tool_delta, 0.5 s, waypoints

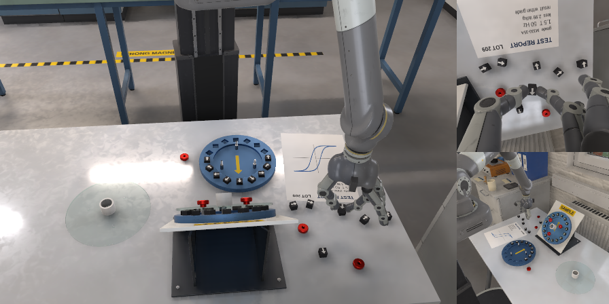R 299 777 630, 4 100 -1, 97 -4 -22, 13, tips 0 -20 175, 30 96 175, 0 16 178, -30 99 175. Base. Camera 1600, 0 69 73, 100 -1 0

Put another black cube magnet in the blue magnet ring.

R571409490500502492487t500509497i500499501m500486495r500496502 B500500500
